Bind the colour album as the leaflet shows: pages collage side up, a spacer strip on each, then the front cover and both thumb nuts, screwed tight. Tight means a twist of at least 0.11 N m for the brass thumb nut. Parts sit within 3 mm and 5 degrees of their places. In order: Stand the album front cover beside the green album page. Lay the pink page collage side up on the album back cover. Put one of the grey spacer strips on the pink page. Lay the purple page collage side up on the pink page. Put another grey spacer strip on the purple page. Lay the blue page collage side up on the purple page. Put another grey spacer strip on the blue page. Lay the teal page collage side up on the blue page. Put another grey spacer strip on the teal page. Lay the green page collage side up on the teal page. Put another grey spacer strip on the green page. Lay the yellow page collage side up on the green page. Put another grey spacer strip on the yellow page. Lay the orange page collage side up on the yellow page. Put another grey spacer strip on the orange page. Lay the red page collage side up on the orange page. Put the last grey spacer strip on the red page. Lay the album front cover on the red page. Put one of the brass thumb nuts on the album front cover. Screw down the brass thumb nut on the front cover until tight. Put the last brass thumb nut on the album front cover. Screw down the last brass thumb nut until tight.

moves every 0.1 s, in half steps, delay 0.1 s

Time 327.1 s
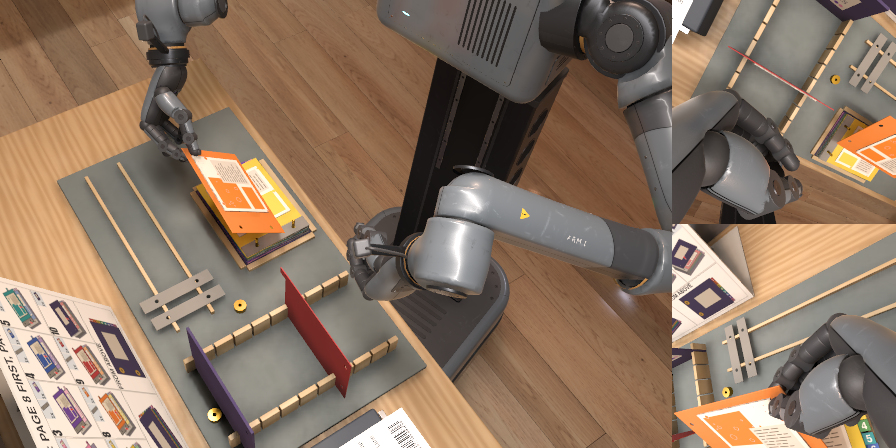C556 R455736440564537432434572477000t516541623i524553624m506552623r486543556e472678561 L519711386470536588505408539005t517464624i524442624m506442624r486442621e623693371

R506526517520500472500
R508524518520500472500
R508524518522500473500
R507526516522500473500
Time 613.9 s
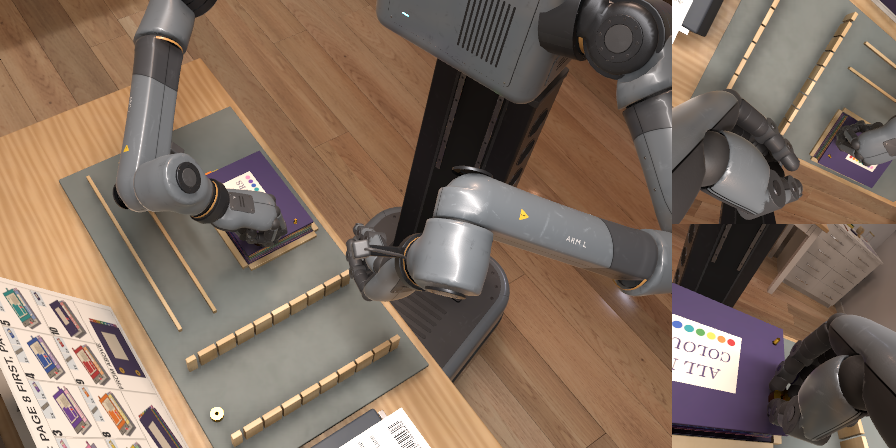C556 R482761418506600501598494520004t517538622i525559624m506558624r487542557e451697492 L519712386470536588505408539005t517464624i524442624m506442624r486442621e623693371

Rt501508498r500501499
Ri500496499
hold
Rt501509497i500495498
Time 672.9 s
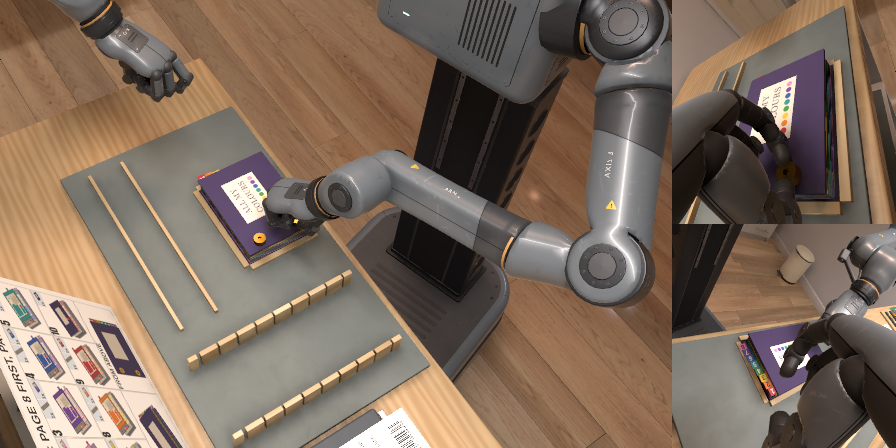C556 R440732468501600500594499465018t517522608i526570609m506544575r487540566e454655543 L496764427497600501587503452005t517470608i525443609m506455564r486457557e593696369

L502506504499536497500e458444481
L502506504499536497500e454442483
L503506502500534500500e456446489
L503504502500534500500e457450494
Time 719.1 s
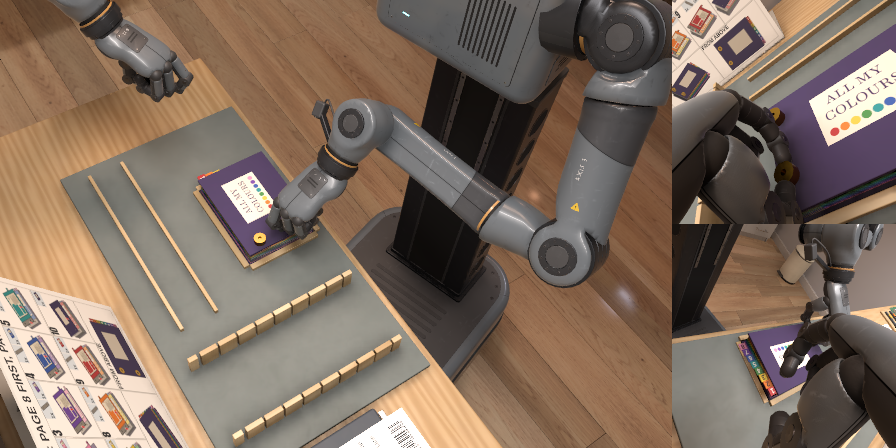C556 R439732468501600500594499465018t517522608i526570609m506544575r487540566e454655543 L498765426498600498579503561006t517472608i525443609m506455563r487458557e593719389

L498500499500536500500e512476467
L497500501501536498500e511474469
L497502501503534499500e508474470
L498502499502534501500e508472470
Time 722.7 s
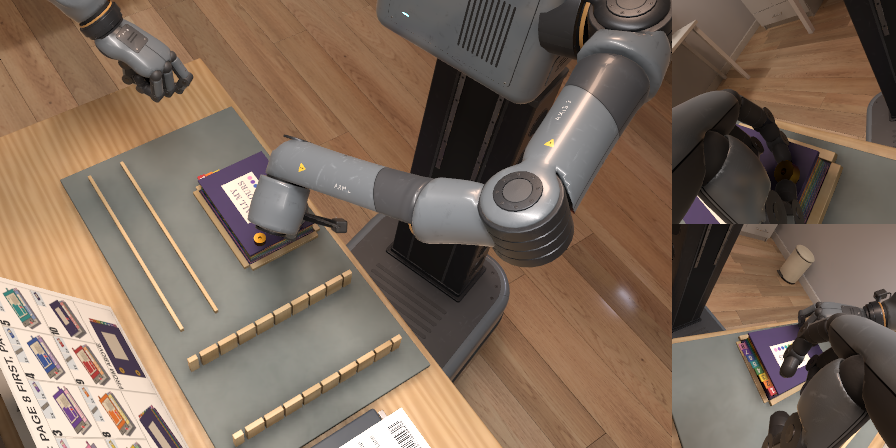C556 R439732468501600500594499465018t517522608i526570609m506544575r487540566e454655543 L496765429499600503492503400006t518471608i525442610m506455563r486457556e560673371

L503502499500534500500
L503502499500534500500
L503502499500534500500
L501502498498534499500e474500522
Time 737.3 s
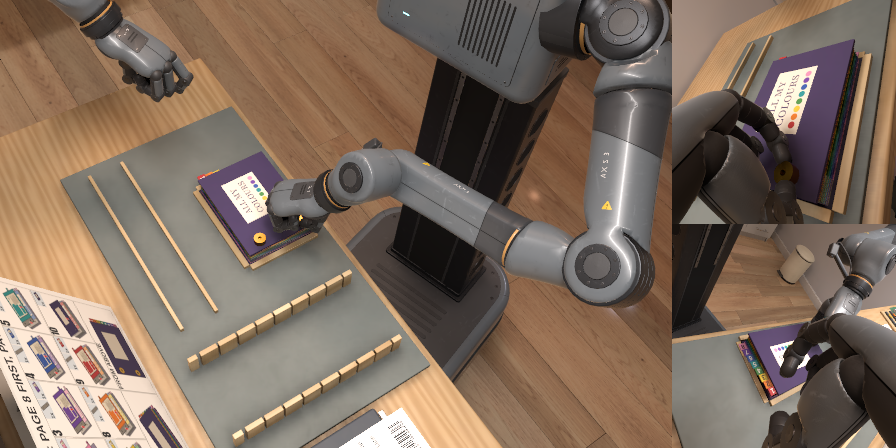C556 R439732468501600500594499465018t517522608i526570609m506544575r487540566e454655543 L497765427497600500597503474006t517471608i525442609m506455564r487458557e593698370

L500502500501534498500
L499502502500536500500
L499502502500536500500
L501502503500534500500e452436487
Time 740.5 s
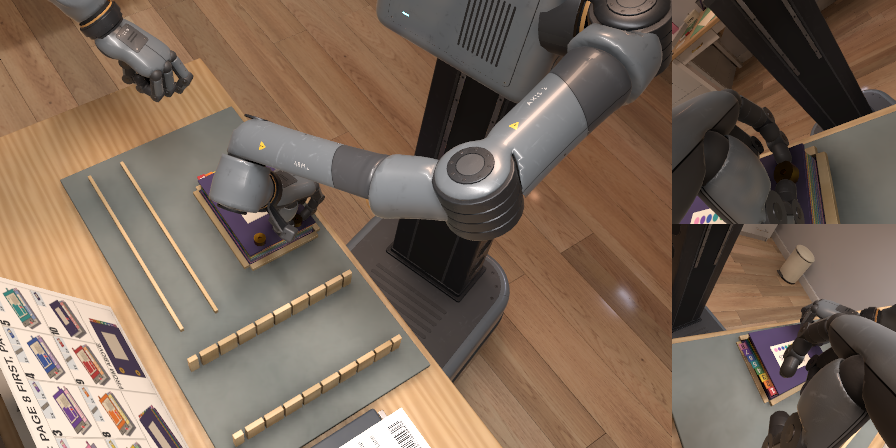C556 R439732468501600500594499465018t517522608i526570609m506544575r487540566e454655543 L497765429502600503433503426006t518471608i525442609m506455564r486457557e548676382

L501502498499534502500
L501502498500534500500e478496522
L501502498500534500500
L501502498500534500500
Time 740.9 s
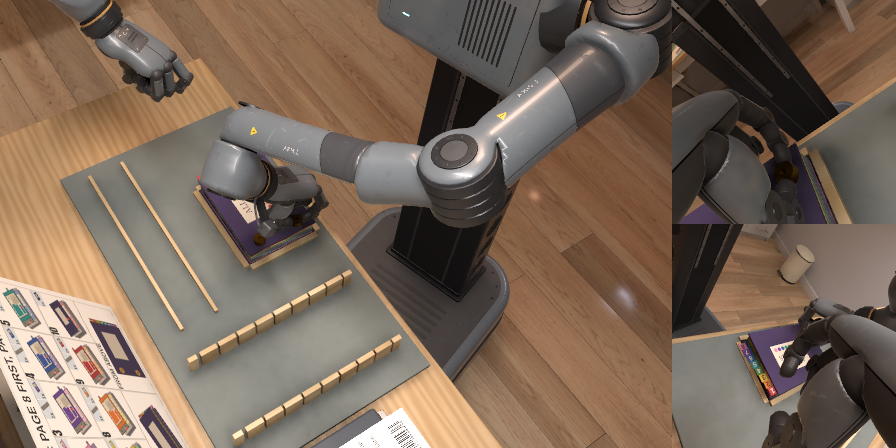C556 R439732468501600500594499465018t517522608i526570609m506544575r487540566e454656543 L498765429502600502416503445006t518471608i525442609m506455564r486457557e544675386

L501502498497534501500
L501502498497530501500
L501502498500522500500
L501502498500514500500
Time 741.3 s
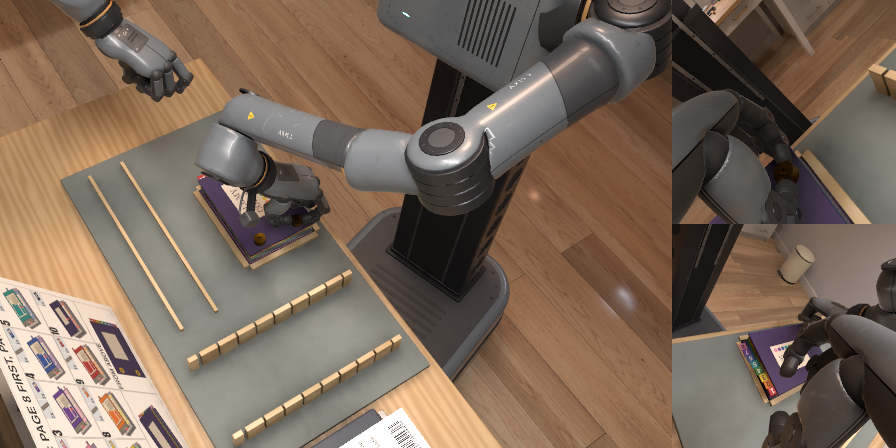C556 R439732468501600500594499465018t517522608i526570609m506544575r487540566e454655543 L498765429502600501407503463006t518471608i525442609m506455564r486457557e542675389

hold
hold
hold
Le505510498
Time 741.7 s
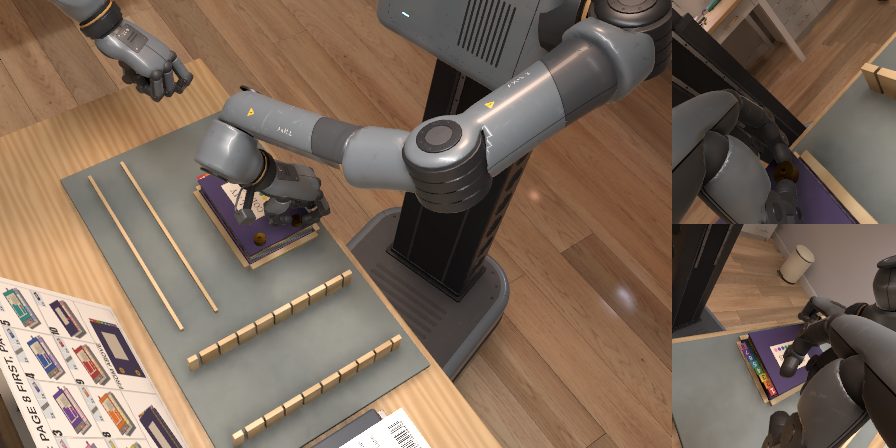C556 R439732468501600500594499465018t517522608i526570609m506544575r487540566e454655543 L498765429502600501406503467006t518471608i525442609m506455564r486457557e541675390

Le512524495
Lt500497499i500507496e515530494
Lt500499500i500502499
Lt500501500i500499500
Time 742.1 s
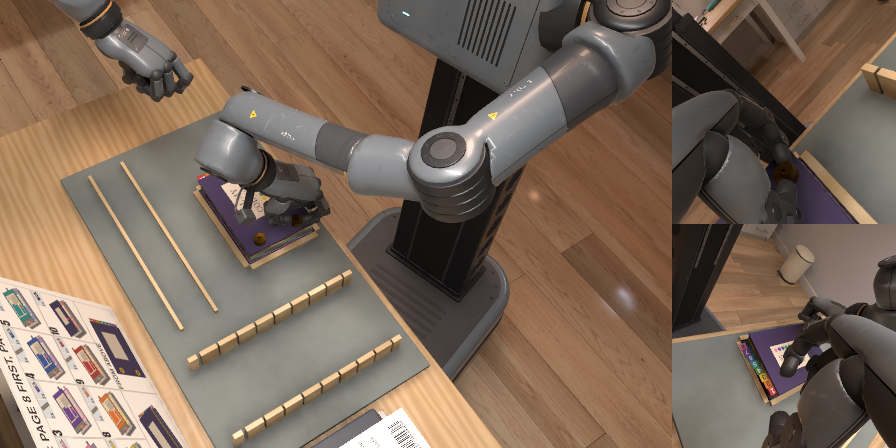C556 R439732468501600500594499465018t517522608i526570609m506544575r487540566e454655543 L498765429502600501406503467006t517472608i525442609m506455564r486457557e543680389

Li500499500
Lt500502500i500498500
L500500500t500503500i500498500
Lt501506501i501493500m500500502r500501502
Lt500508501i501489500m500501505r500501505
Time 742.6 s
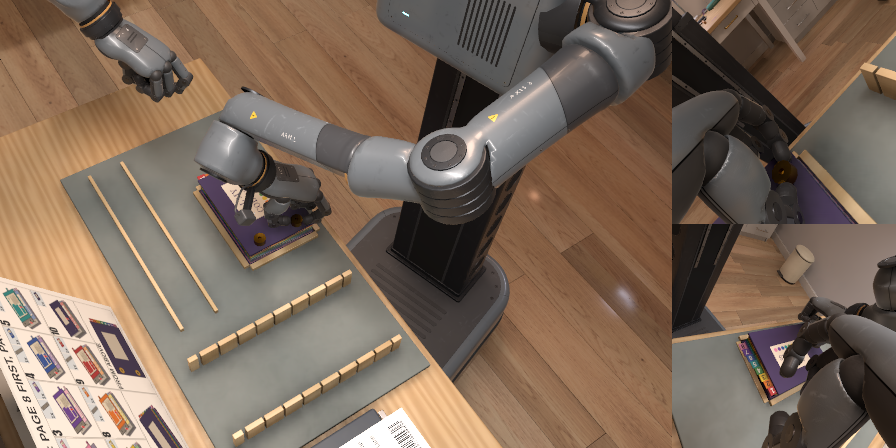C556 R439732468501600500594499465018t517522608i526570609m506544575r487540566e454655543 L498765429502600501406502467011t517475608i525439610m506455564r486457557e543680389

Lt500503499i501492499m500502507r500502506
Lm500501507r500502506
Lt500498499m500500506r500501505
hold
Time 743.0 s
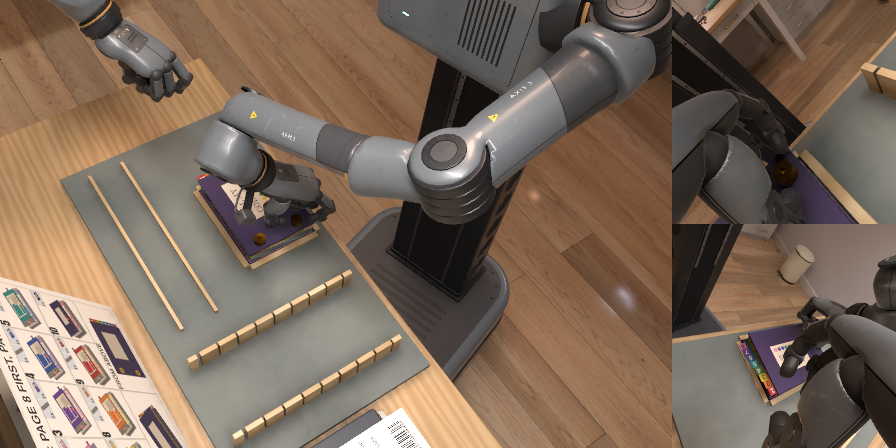C556 R439732468501600500594499465018t517522608i526570609m506544575r487540566e454655543 L498765429502600501406502467019t518479607i526430609m506457573r487460565e543680389

L500500500500496500500r500500502
L500500500500486500500
L500500500500476500500
L500498500500470500500
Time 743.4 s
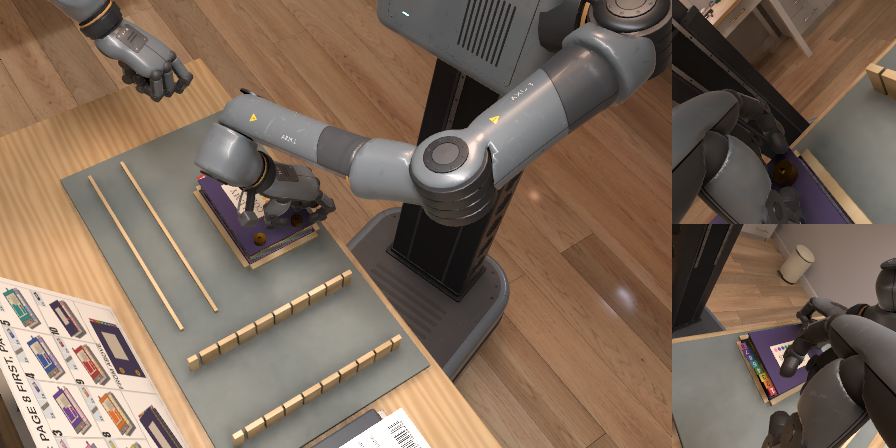C556 R439732468501600500594499465018t517522608i526570609m506544575r487540566e454655543 L498765429502600501409502458018t518478607i526430609m506457574r487460567e545680388

L498498499500466500500
L498500499502464501500
L500500500502464501500
L499500502500464500500
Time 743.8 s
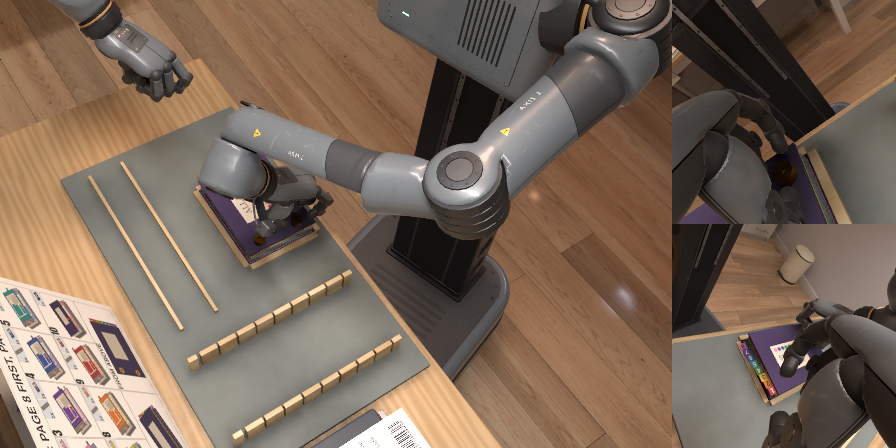C556 R439732468501600500594499465018t517522608i526570609m506544575r487540566e454655543 L498765429501600502423502436018t518478607i526430609m506457574r487460567e549682384

L499500502500464500500
L498500499500466500500e521498480
L498498499500466500500e521496480
L498498499500464500500e523498479
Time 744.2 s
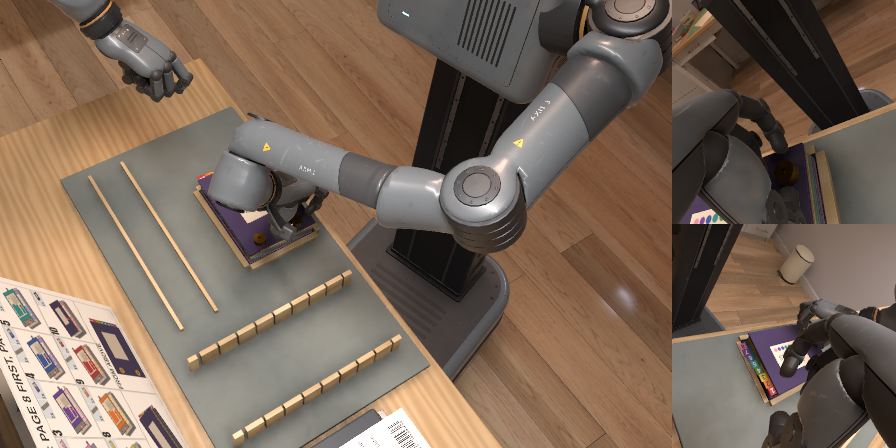C556 R439732468501600500594499465018t517522608i526570609m506544575r487540566e454655543 L497765429501600502443502418018t518478607i526430609m506457574r487460567e553682379

L500500500502464501500e526500478
L500500500502466501500
L501500498500466500500
L499498497500464500500
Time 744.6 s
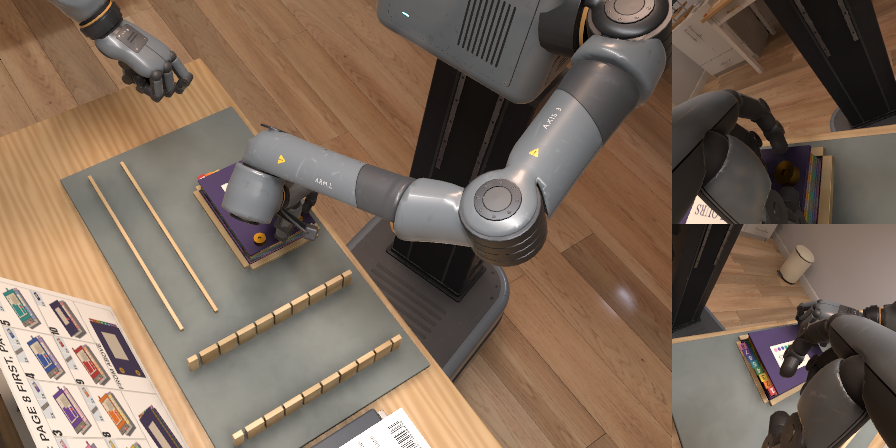C556 R439732468501600500594499465018t517522608i526570609m506544575r487540566e454655543 L497765429501600502466502406018t518478607i526430609m506457574r487460567e559682375

L498498499502464501500
L500500500502466501500
L501502498500466500500e524490482
L499500497500464500500
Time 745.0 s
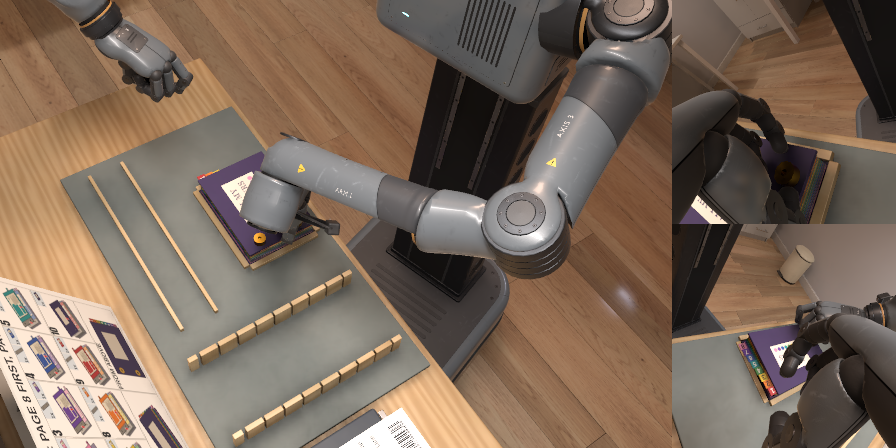C556 R439732468501600500594499465018t517522608i526570609m506544575r487540566e454656543 L497765429500600502493502400018t518478607i526430609m506457574r487460567e565681371

L498500499500464500500
L498500499500466500500
L501500498500466500500
L502500497499464502500
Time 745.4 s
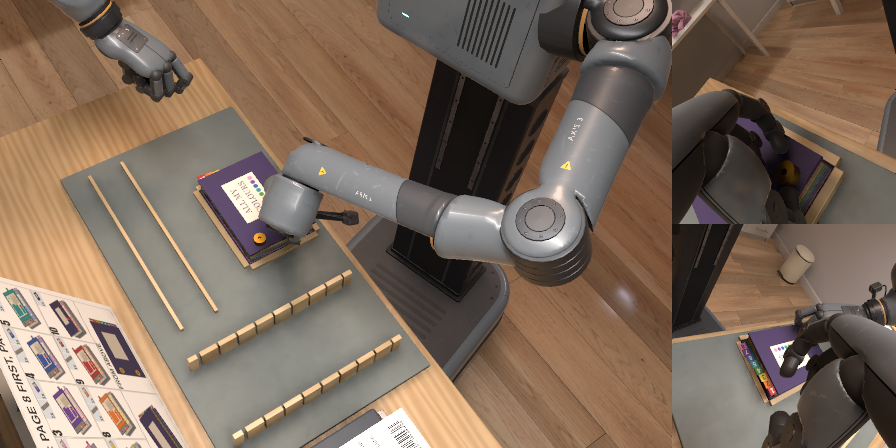C556 R439732468501600500594499465018t517522608i526570609m506544575r487540566e454656543 L496765428500600502519502402018t518478607i526430609m506457574r487460567e570679368

L499500497499464502500e519482488
L499500497500466500500e515480490
L499500497502466501500
L500500500502464501500
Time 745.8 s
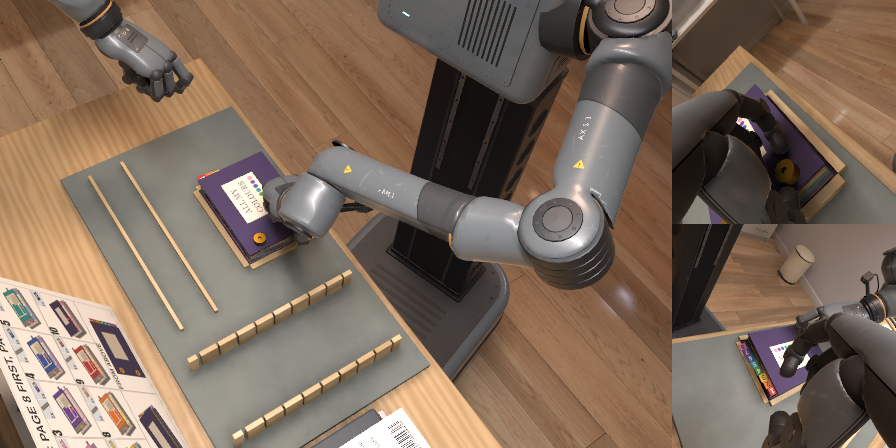C556 R439732468501600500594499465018t517522608i526570609m506544575r487540566e454655543 L496764428499600502541502409018t518478607i526430609m506457574r487460567e573676366

L500500500500464500500
L503500499500466500500
L503500499500466500500
L500500500499464502500
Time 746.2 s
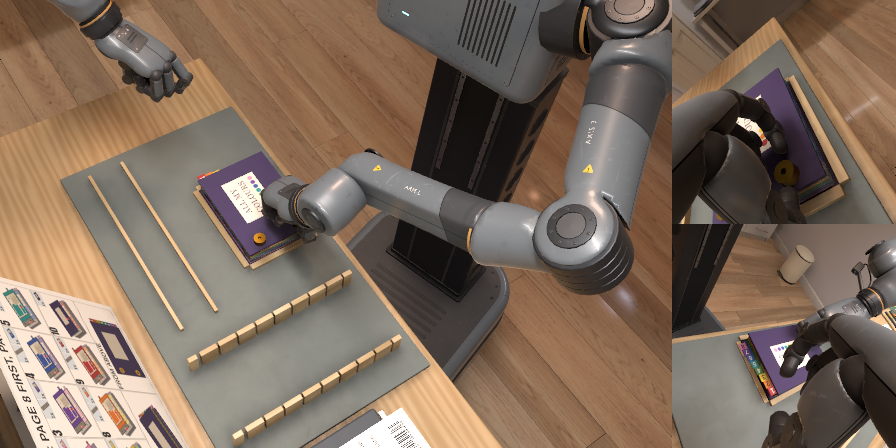C556 R439732468501600500594499465018t517522608i526570609m506544575r487540566e454655543 L496765427499600502566502425018t518478607i526430609m506457574r487460567e579678364

L501500498499464502500
L501500498500464500500
L501500498500464500500
L499500497499464502500
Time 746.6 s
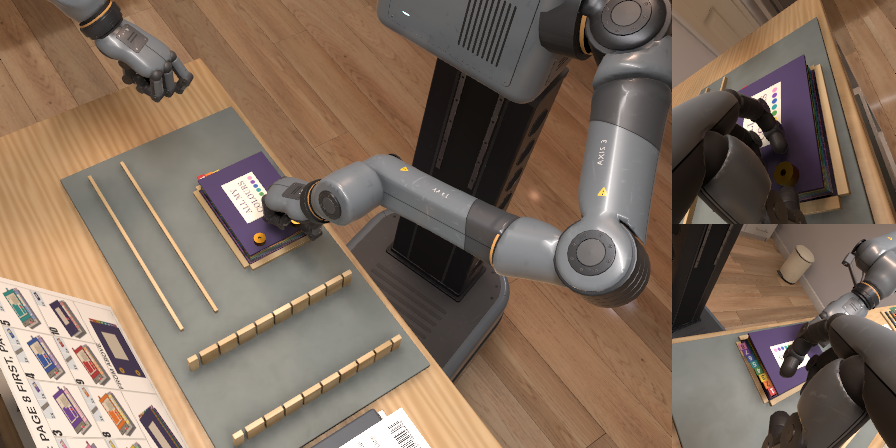C556 R439732467501600500594499465018t517522608i526570609m506544575r487540566e454655543 L496764427498600501582502443018t518478607i526430609m506457574r487460567e587687366

L499500497499464502500
L501500498499466502500
L501502498500466500500
L501502498500464500500
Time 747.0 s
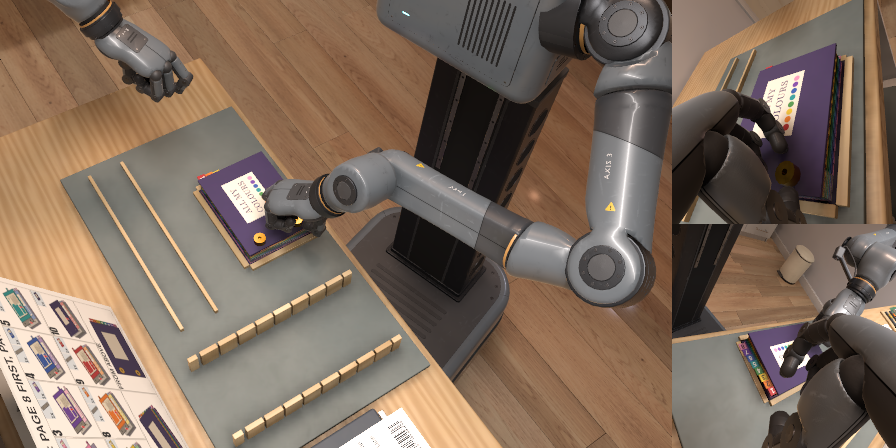C556 R439732468501600500594499465018t517522608i526570609m506544575r487540566e454655543 L496765426498600501595502470018t518478607i526430609m506457574r487460567e595701371

L501500498499464502500e516538525
L502498501499464502500
L502500501500466500500
L501500498500466500500
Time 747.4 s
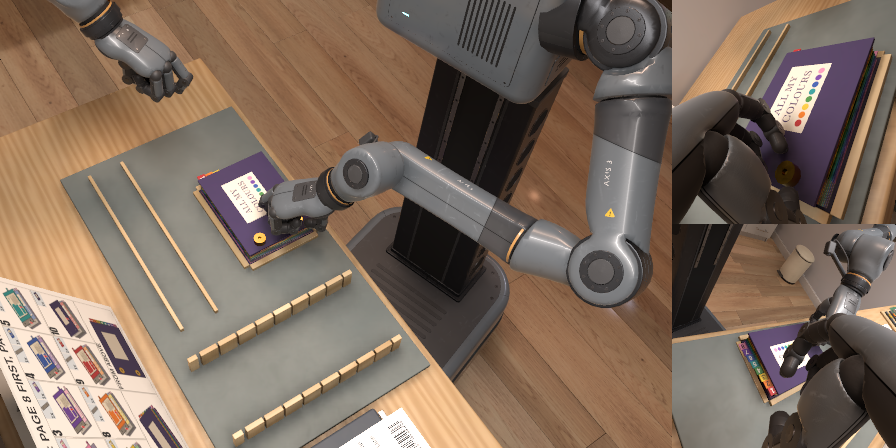C556 R439732468501600500594499465018t517522608i526570609m506544575r487540566e454655543 L497764426497600500600503496018t518478607i526430609m506457574r487460567e599709377

L501500498498466499500
L503500499498464499500
L502500501500464500500
L502500501500466500500
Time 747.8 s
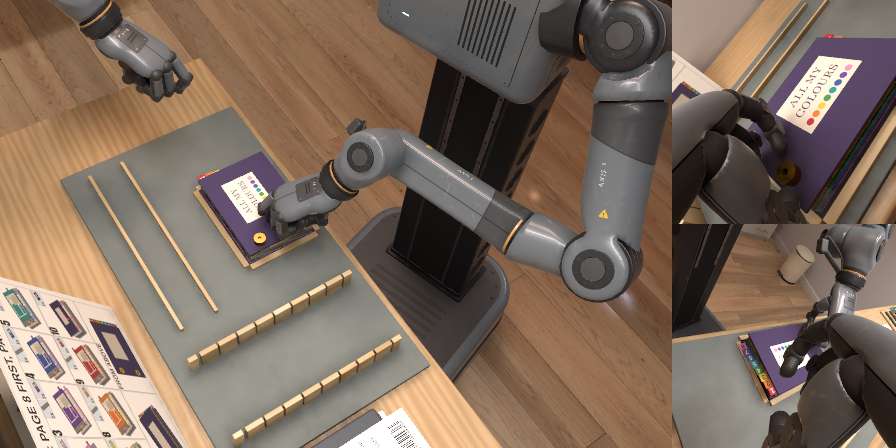C556 R439732468501600500594499465018t517522608i526570609m506544575r487540566e454655543 L497764426498600500597502523018t518478607i526430609m506457574r487460567e599716384

L503500499498466499500
L503500499498464499500e490522529
L500500500499464502500e489520528
L502502501499466502500
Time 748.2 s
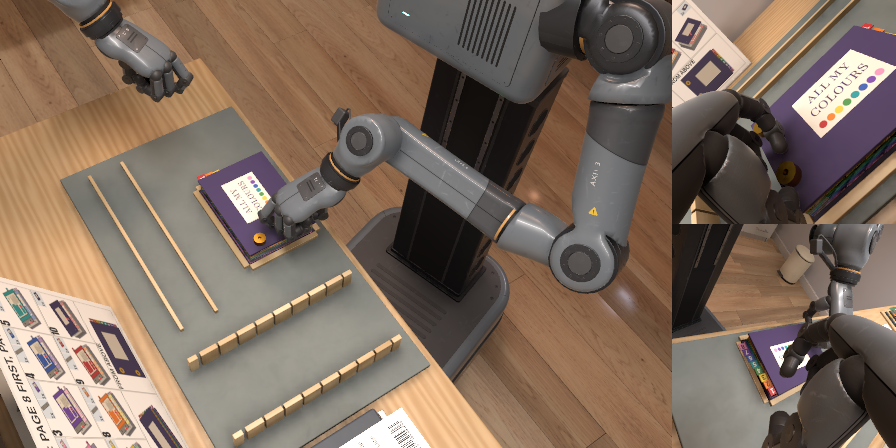C556 R439732468501600500594499465018t517522608i526570609m506544575r487540566e454655543 L497764426498600499588502548018t518478607i526430609m506457574r487460567e598721391

L502500501498466499500
L502500501498466499500
L502500501500466500500
L502500501500464500500
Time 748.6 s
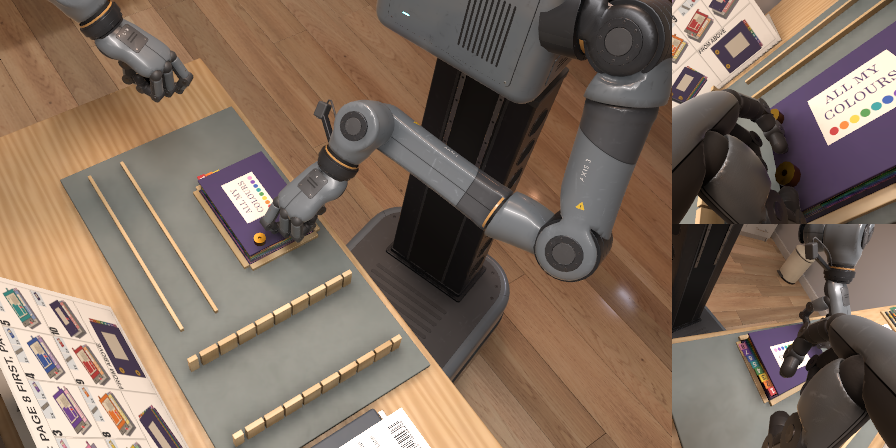C556 R439732468501600500594499465018t517522608i526570609m506544575r487540566e454655543 L498764426498600498573502569018t518478607i526430609m506457574r487460567e595726398

L502500501500464500500
L502502501500466500500e480514532
L502500501498466499500e479510529
L502500501498472499500
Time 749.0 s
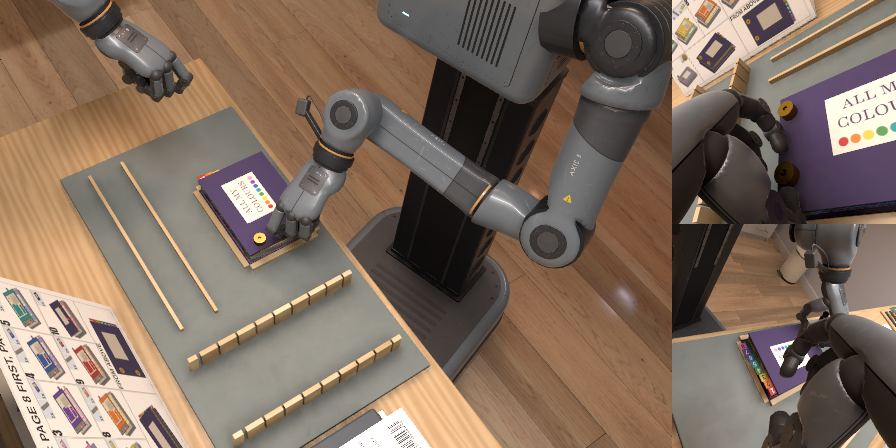C556 R439732468501600500594499465018t517522608i526570609m506544575r487540566e454655543 L498765426499600498552502586018t518478607i526430609m506457574r487460567e591729406

L502500501500480500500
L501500498500490500500
L501500498
hold
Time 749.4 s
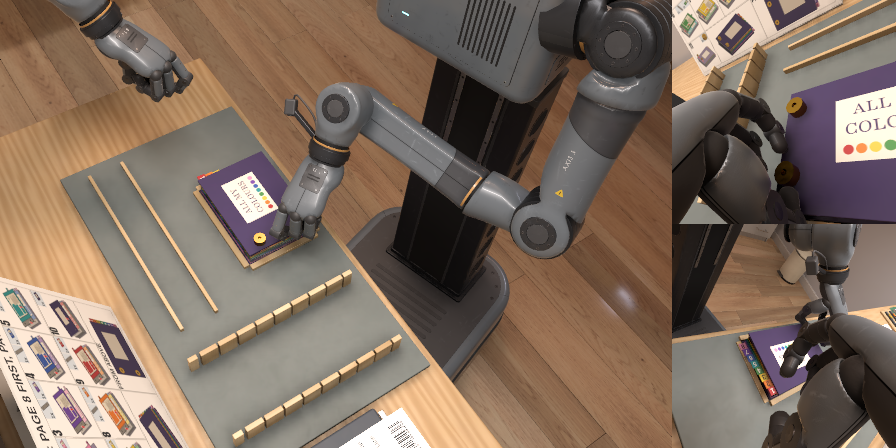C556 R439732468501600500594499465018t517522608i526570609m506544575r487540566e454655543 L499765426499600497543503590018t518478607i526430609m506457574r487460567e590730409

hold
Lt500495500i500505500
L500502500
Li500505500
L500500500i500505500
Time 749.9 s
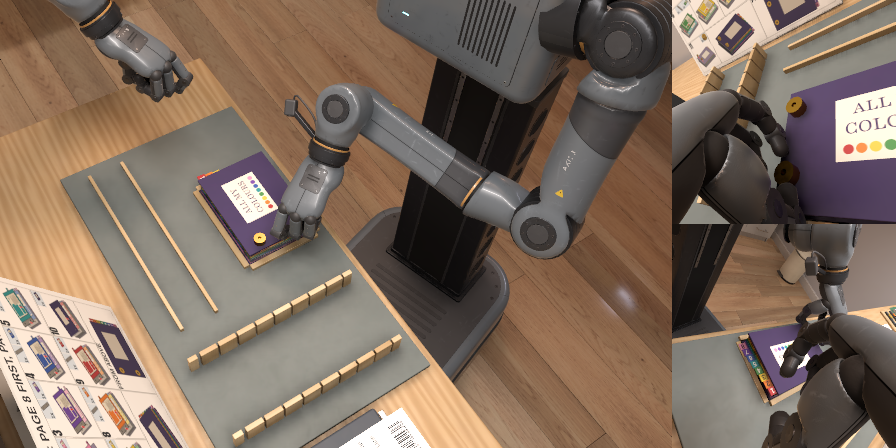C556 R439732468501600500594499465018t517522608i526570609m506544575r487540566e454655543 L498765426499600497544503590011t518474607i526435609m506457574r487460567e590730409

Lt500503500i500505500
Li500505500
Li500505500
Li500505500
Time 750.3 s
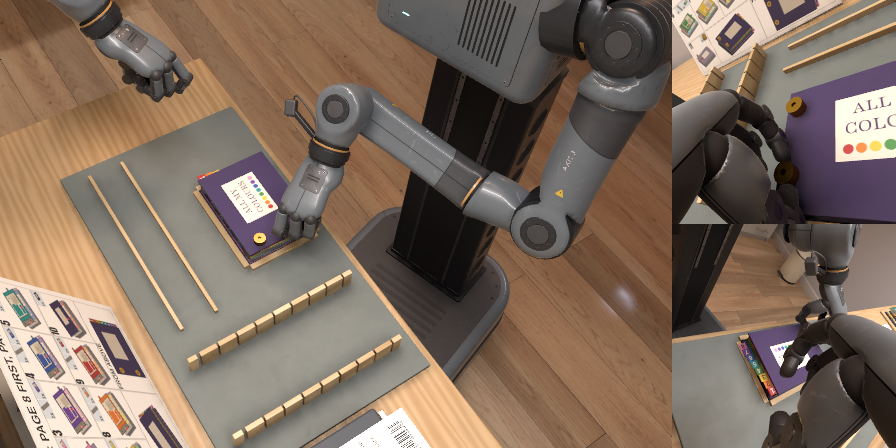C556 R439732468501600500594499465018t517522608i526570609m506544575r487540566e454655543 L498765426499600497544503590011t517476607i525441609m506457574r487460567e590730409

Lt500501500i500505500
Lt500498500i500501499
Lt500496499i500502498m500500499r500500498
Lt501494499i500504497m500500497r500500497
Lt500495499r500500497
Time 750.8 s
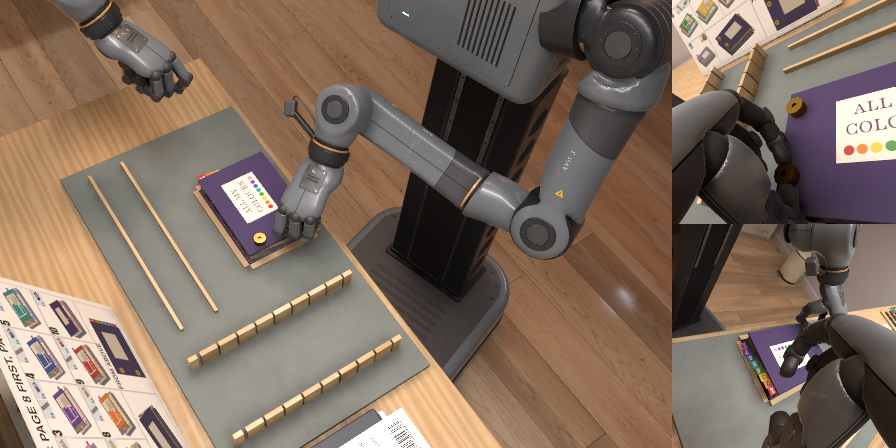C556 R439732467501600500594499465018t517522608i526570609m506544575r487540566e454655543 L498765426499600498544503590007t518474607i525443608m506457574r487460565e590730409

Lt500495499i499506498m500500497r500500497
Li499507497m500500497r500500497
Lm500500497r500500497
Li499508496m500500497r500500497
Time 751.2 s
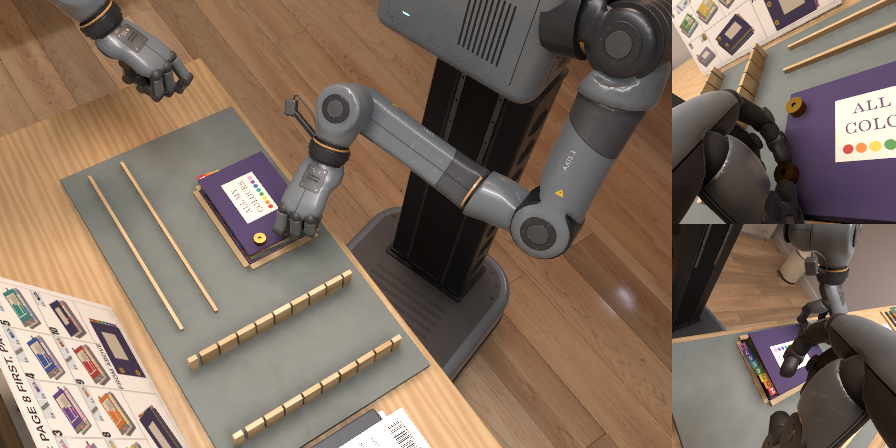C556 R439732468501600500594499465018t517522608i526570609m506544575r487540566e454655543 L498765426499600497544503590005t517472608i525442609m506456570r487460561e590730409

Lt501496498m500500497
Lm500500497r500499498
Lm500500497r500499498
Lm500499498
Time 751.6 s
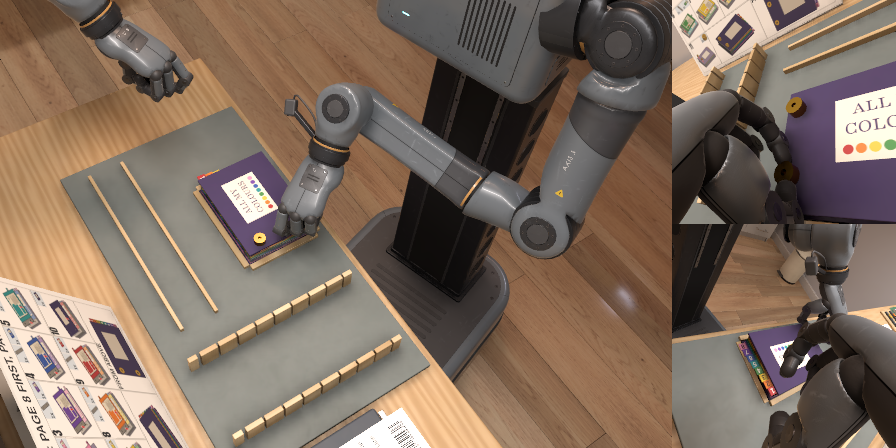C556 R439732468501600500594499465018t517522608i526570609m506544575r487540566e454655543 L498765426499600497544503590005t517472608i525443609m506456566r487459558e590730409

hold
Lm500499499r500499499
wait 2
L500502500500506500500
L500502500500516500500
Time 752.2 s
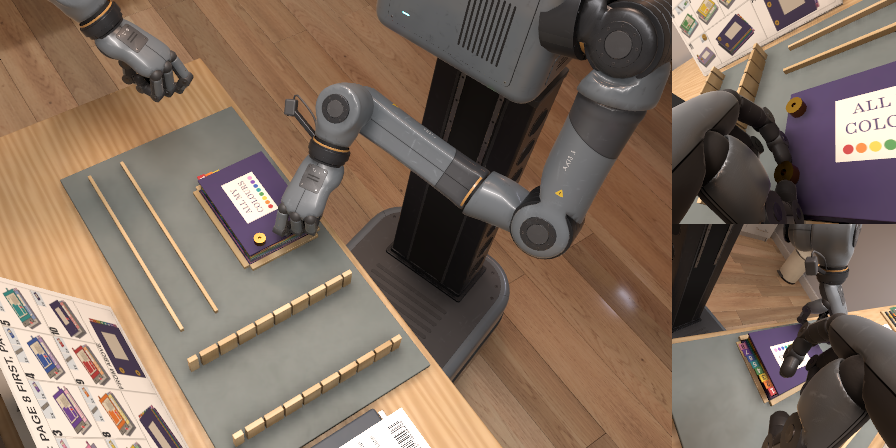C556 R439732468501600500594499465018t517522608i526570609m506544575r487540566e454655543 L498765426499600497545503589006t517472608i525443609m506455564r487458557e590730409

L498502499500524500500
L498502499501532498500
L498502499501534498500
L498502499500534500500e516484459
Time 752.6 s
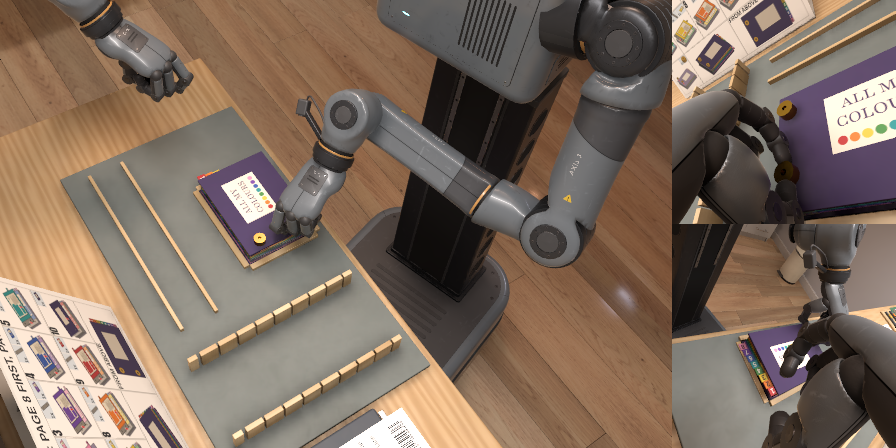C556 R439732468501600500594499465018t517522608i526570609m506544575r487540566e454655543 L498765426499600497561502579006t518472608i525443609m506455564r487458557e592728404

L501502498500536500500
L500502500500536500500
L500500500500534500500
L500500500502534501500
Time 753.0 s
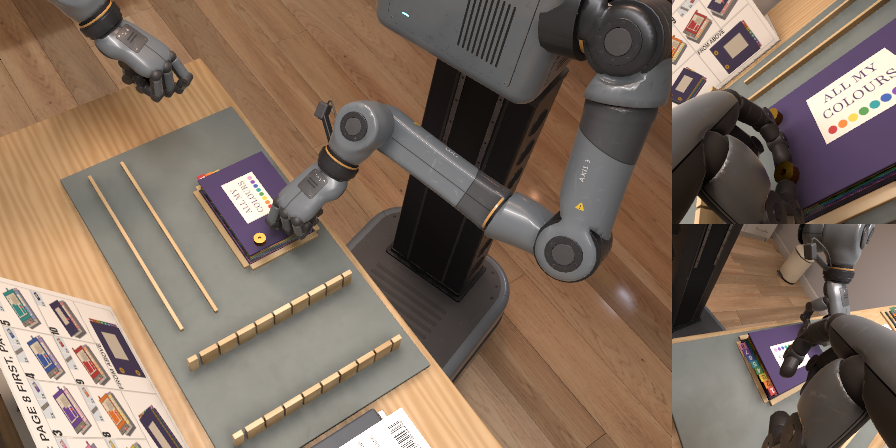C556 R439732468501600500594499465018t517522608i526570609m506544575r487540566e454655543 L498765426498600497581503559006t518472608i525442609m506455564r487458557e596724395

L500500500502536501500
L500502500500536500500
L500502500501534498500e505472464
L498500499501534498500
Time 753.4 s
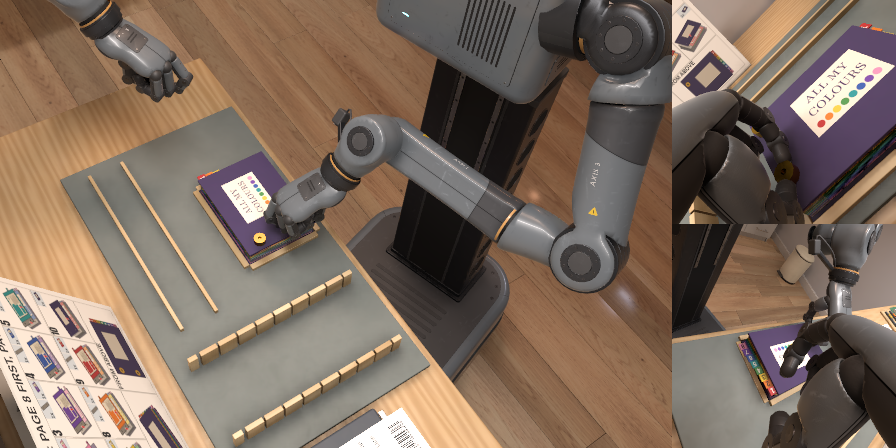C556 R439732468501600500594499465018t517522608i526570609m506544575r487540566e454655543 L497765426498600498592503538006t518472608i525442609m506455564r487458557e599720389

L500500500500534500500
L500500500500534500500
L499502502500536500500
L500502500500536500500
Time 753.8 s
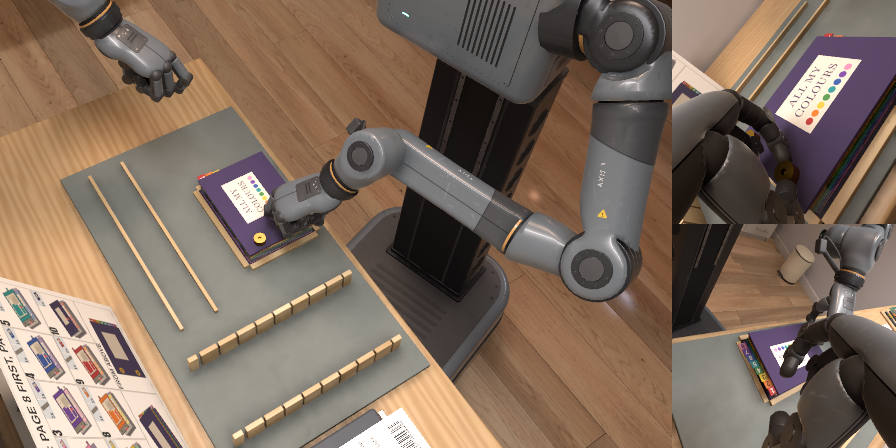C556 R439732468501600500594499465018t517522608i526570609m506544575r487540566e454655543 L497765426498600499599503510006t518472608i525442609m506455564r487458557e599713381

L500500500502534501500
L499502502500534500500
L499500502500534500500
L499500502501534498500e481456469
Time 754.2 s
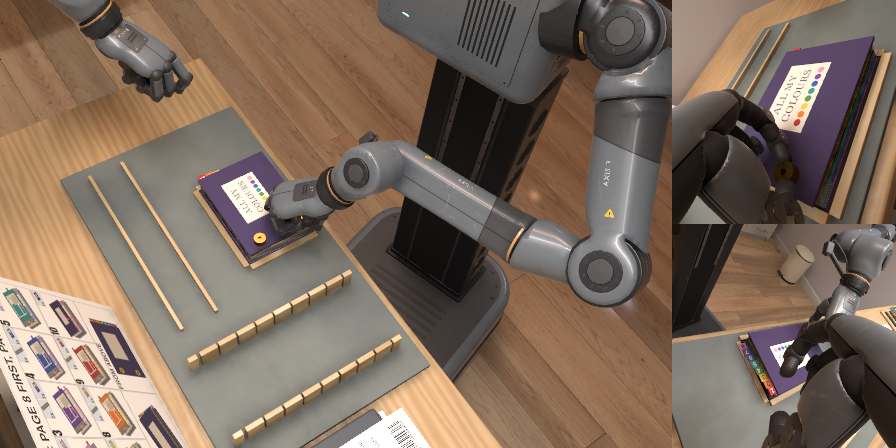C556 R439732468501600500594499465018t517522608i526570609m506544575r487540566e454655543 L497765426497600499599503484006t518472608i525442609m506455564r487458557e598706375

L499502502501536498500
L500502500500536500500
L500502500500534500500
L499502502500534500500
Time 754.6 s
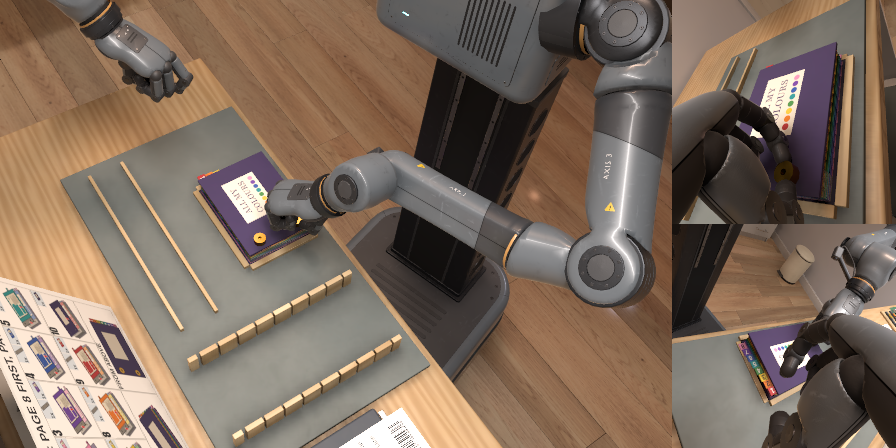C556 R439732468501600500594499465018t517522608i526570609m506544575r487540566e454655543 L496765427497600500591503459006t518472608i525442609m506455564r487458557e593696369

L499500502501534498500
L500500500501534498500
L499502502500534500500
L499502502500536500500
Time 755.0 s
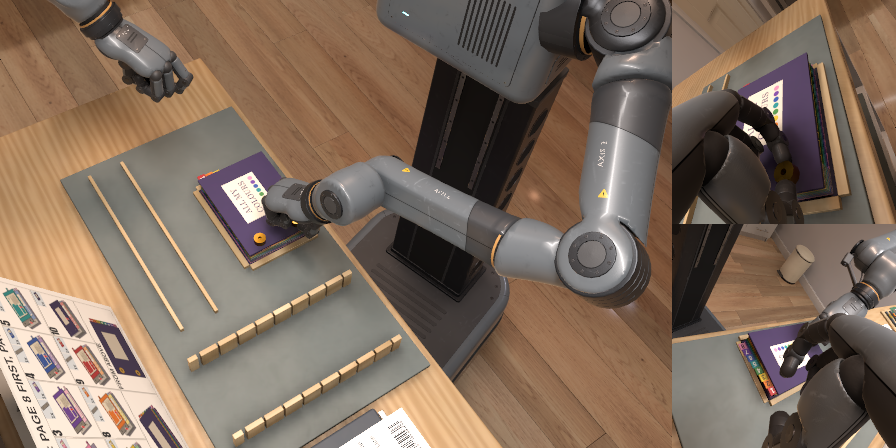C556 R439732468501600500594499465018t517522608i526570609m506544575r487540566e454655543 L496765427498600501577503437006t518472608i525443609m506455564r487458557e585685365

L501500503500536500500
L501500503500534500500
L501502503498534499500
L500502500498534499500
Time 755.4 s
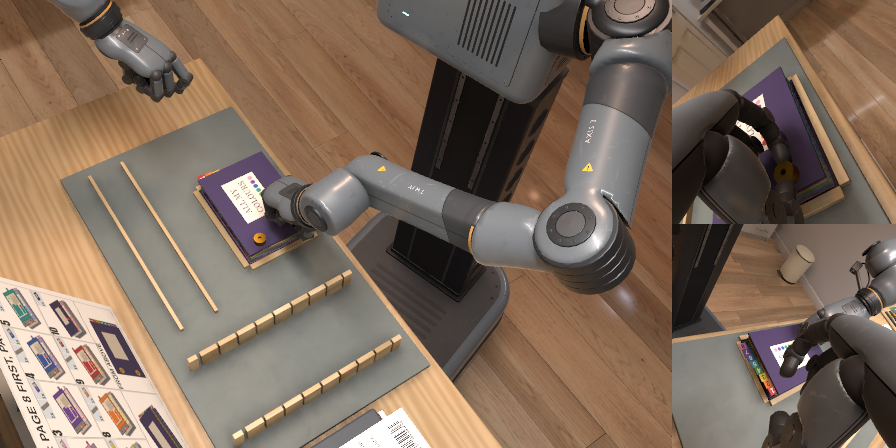C556 R439732467501600500594499465018t517522608i526570609m506544575r487540566e454655543 L496765428498600501558503419006t518472608i525442609m506455564r487458557e574673365

L500502500501534498500
L500502500501534498500e476502510
L502502501500536500500e483512509
L502502501500536500500
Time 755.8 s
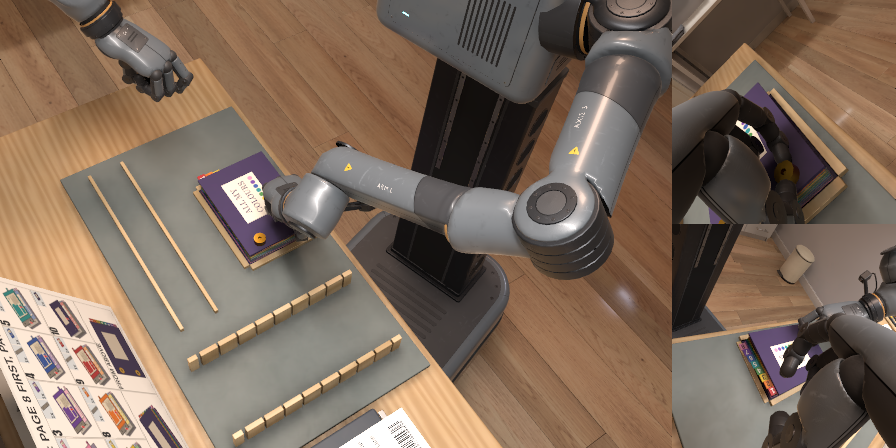C556 R439732468501600500594499465018t517522608i526570609m506544575r487540566e454656543 L496765428498600502535503406006t518472608i525442609m506455564r487458557e569671366

L502500501498536499500
L502500501498534499500
L500500500501534498500
L500500500501534498500
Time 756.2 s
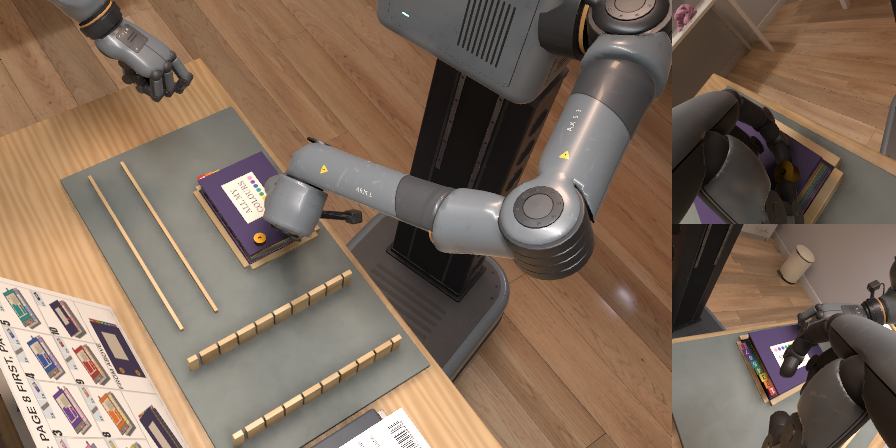C556 R439732468501600500594499465018t517522608i526570609m506544575r487540566e454655543 L496765428499600502510503401006t518472608i525442609m506455564r487458557e566676369

L502500501500536500500
L502500501500536500500
L502502501500534500500e474502517
L500502500500534500500
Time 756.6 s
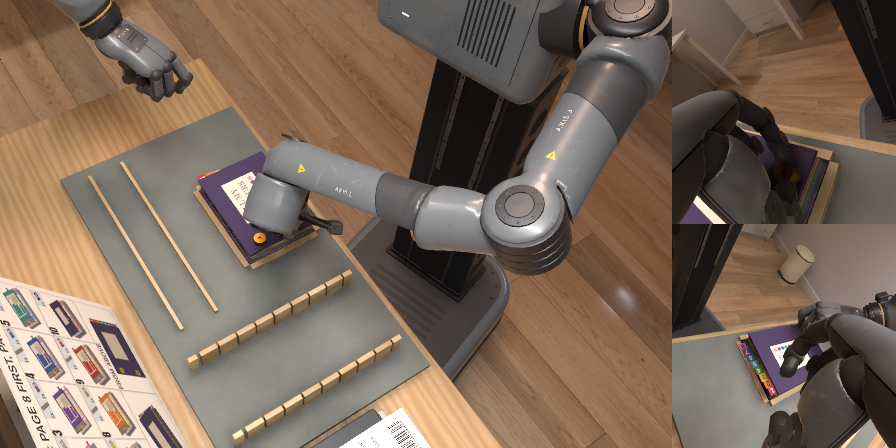C556 R439732468501600500594499465018t517522608i526570609m506544575r487540566e454655543 L497765429500600503484503401006t518471608i525442609m506455564r487458557e561678372

L500500500500534500500
L502500501500534500500
L503502499498534499500
L501502498498534499500
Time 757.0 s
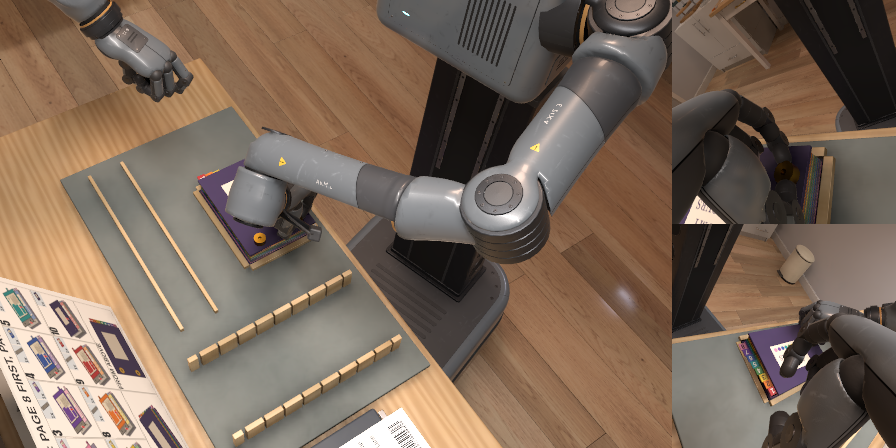C556 R439732468501600500594499465018t517522608i526570609m506544575r487540566e454655543 L497765429501600503462503408006t518471608i525442609m506455564r487458557e557679375

L502502501499534502500
L502502501499534502500e475496520
L501502498500536500500
L501502498500536500500
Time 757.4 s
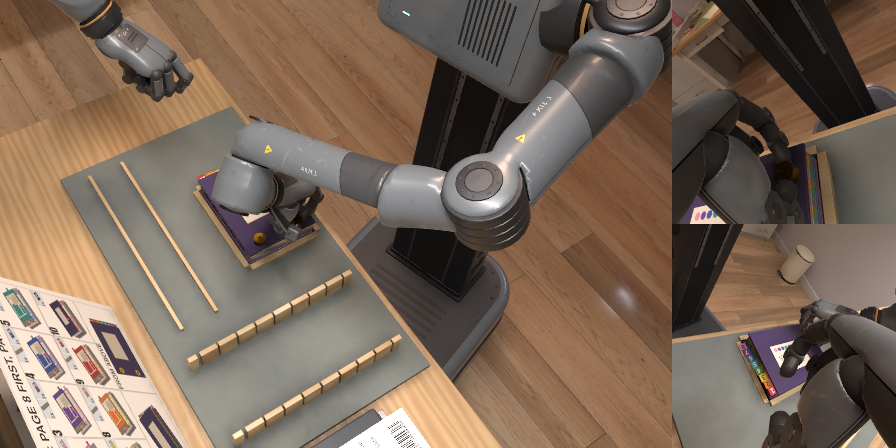C556 R439732468501600500594499465018t517522608i526570609m506544575r487540566e454655543 L497765429501600503436503423006t518471608i525442609m506455564r487458557e551679381

L501500498498534499500
L501500498498534499500
L503502499500534500500
L503500499500534500500
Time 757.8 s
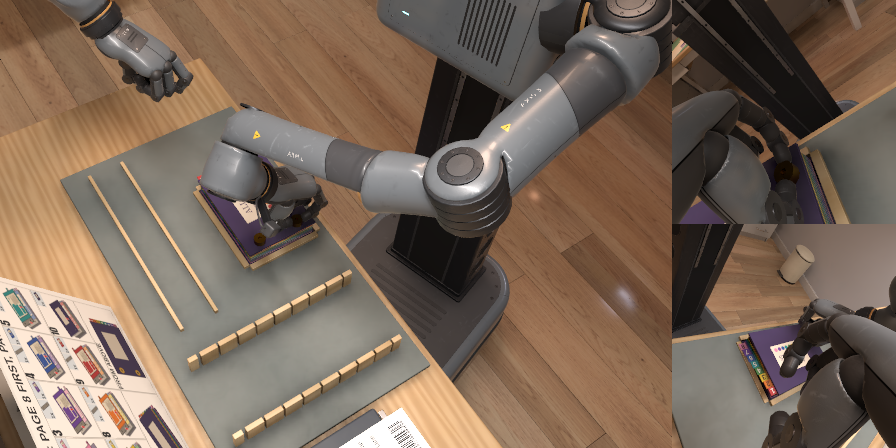C556 R439732468501600500594499465018t517522608i526570609m506544575r487540566e454655543 L498765429502600502419503442006t518471608i525442609m506455564r487458557e547680385

L503500499500534500500e480492519
L503500499500534500500
L501500498499528502500
L501500498499520502500
